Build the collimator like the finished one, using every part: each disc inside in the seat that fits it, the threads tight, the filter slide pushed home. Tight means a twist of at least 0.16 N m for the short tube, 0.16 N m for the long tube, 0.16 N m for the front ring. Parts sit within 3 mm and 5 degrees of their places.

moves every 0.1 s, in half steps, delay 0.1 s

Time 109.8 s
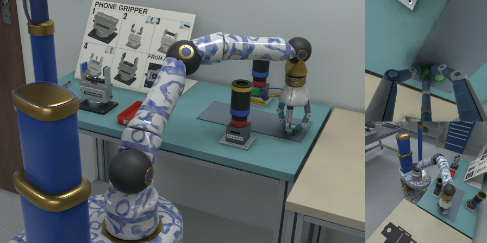C527 R585684617505600507539491592023t500481646i517509646m483510647e503625596

Rt500504500i496498500m504497500
Rt500505500i496498500m504497500
Rt500499500i496497500m505497500
Ri501500500m505497500
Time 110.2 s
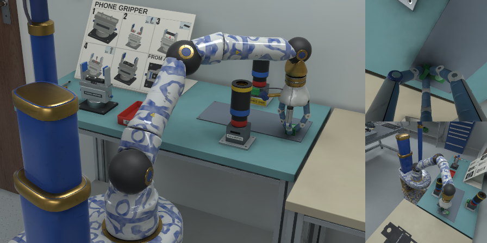C527 R585684617505600507539491592014t500485647i513508647m487508647e503625596

Rm506496499
Rt500503499i498498499m502498499
Rt500507498i493496497m505497497
Rt500511496i489493495m508495495
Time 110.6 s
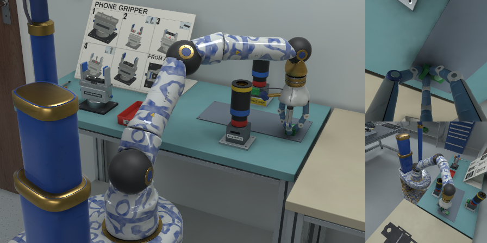C527 R585684617505600507539491592012t500483647i512507647m491506647e503625596

R500496500t500511495i489493494m510493493
R501480497i493493496m508492494
R501462495m507491495
R498458480m506491495
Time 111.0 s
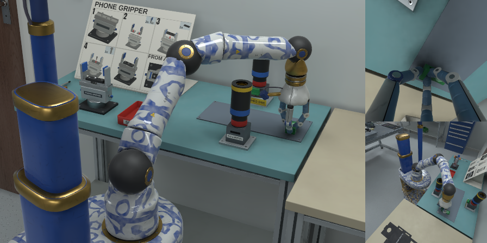C527 R586682617505600507539491592006t500485647i507506645m494506646e504624595

R494466464i495493496m505491495
R486480438
R475494417502502499500
R459498405
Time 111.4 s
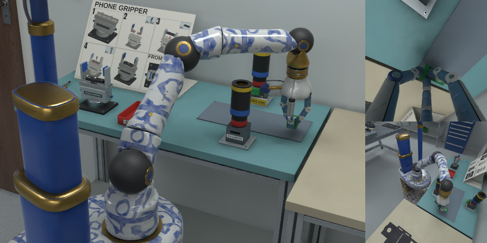C527 R584676606505600508539491592006t500484647i507505645m493505646e499617590

R447498404503500501500i496493497m505491496
R435498408503500501500e437444438
R423498416
R413498429500500500500
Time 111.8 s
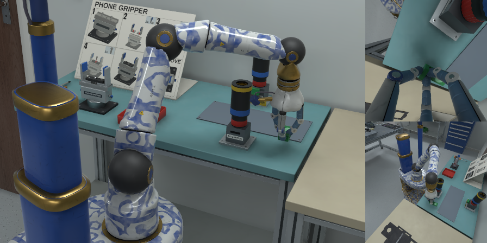C527 R571676586506599511540487591006t500484647i507505645m493505646e484605576

R405500443500502500500t500511495i497493497m504491496e409468443
R396502463e398496494
R390498485500500500500e391518533
R400496504501500502500e399530542
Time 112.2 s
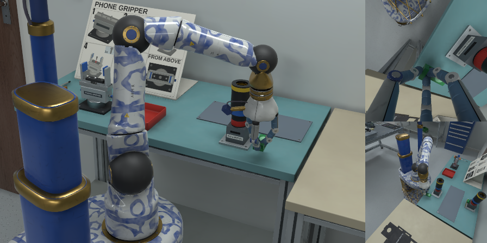C527 R553676576507599512540486590006t500484647i507505645m493505646e469601570

R416498516501500502500e417532536
R441500519i498492497m503491496e442526524
R464498515e468516512
R486498508501502502500
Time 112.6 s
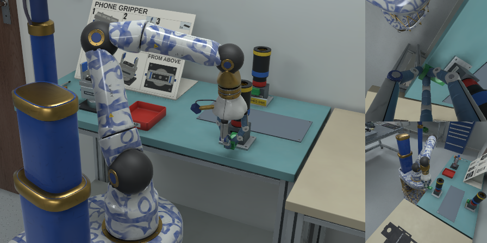C527 R534676578508599513540485590006t500484647i508505645m493504646e448608578

hold
R498500501t500511495i492495495m509495494
hold
hold
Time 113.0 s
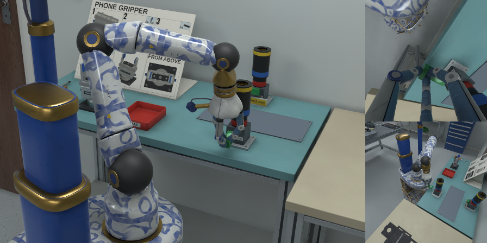C527 R533676579508599513541485590006t500484647i507505645m494505646e448609578

R502500503497498502500
R503502510495498503500m507493495
R504504511495500503500
R504504511495502503500
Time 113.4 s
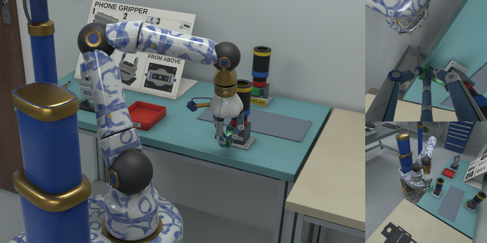C527 R534677580506599511540488591006t500484647i507505645m494505645e449608579

R504504511495500503500
R503504510494500501500
R503502510494500501500
R504502511495500503500
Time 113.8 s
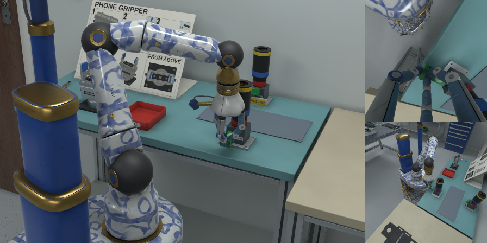C527 R534677582504600506541493591006t500484647i507505645m494505645e451608580

R504502511497500502500
R505502509498500501500
R505500509
R506500510
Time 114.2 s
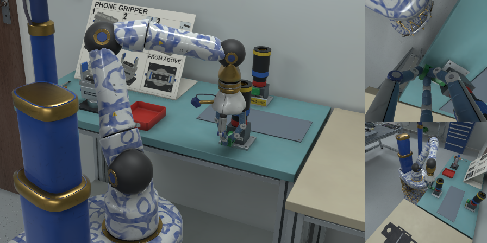C527 R535678585502600504541496591006t500484647i507505645m494505645e453608580

R503498510502500499500
R503496510505500497500
R505494509510500497500
R505496509513500494500
